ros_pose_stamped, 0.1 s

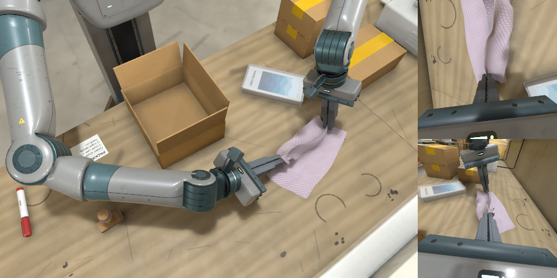R 695 78 61, 3 88 -47, 100 -4 0, 2. L 684 284 39, 27 10 -96, -90 -31 -29, 2. Camera 885 -258 809, -40 27 -88, 57 82 -1
right_pose: {position: {x: 0.6948, y: 0.0782, z: 0.0614}, orientation: {x: -0.617, y: -0.594, z: -0.372, w: 0.358}}
right_gripper: {position: 0.0022}
left_pose: {position: {x: 0.6844, y: 0.2839, z: 0.0386}, orientation: {x: -0.806, y: 0.573, z: -0.083, w: 0.120}}
left_gripper: {position: 0.0024}

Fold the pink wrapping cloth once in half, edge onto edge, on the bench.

right_pose: {position: {x: 0.6949, y: 0.0784, z: 0.0613}, orientation: {x: -0.617, y: -0.594, z: -0.372, w: 0.358}}
right_gripper: {position: 0.0000}
left_pose: {position: {x: 0.6779, y: 0.2853, z: 0.0460}, orientation: {x: -0.798, y: 0.567, z: -0.118, w: 0.167}}
left_gripper: {position: 0.0000}
